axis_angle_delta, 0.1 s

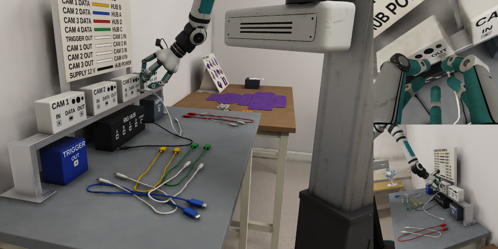R 690 199 209, 42 58 -70, -41 -56 -72, 39, tips 0 -27 146, 26 -8 146, 16 22 147, -16 22 146, -26 -8 146. Base. Camera -470 647 401, 85 -45 -29, -47 -88 0

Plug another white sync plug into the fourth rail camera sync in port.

position: -2.2 0.0 1.0; rotation: -0.16 0.09 0.98 14.2; gripper: 4.2; thumb: 0.0 -0.2 0.0; index: 0.2 -0.1 0.0; middle: 0.1 0.2 0.0; ring: -0.1 0.2 0.0; little: -0.2 -0.1 0.0
base: 0.0 0.0 0.0
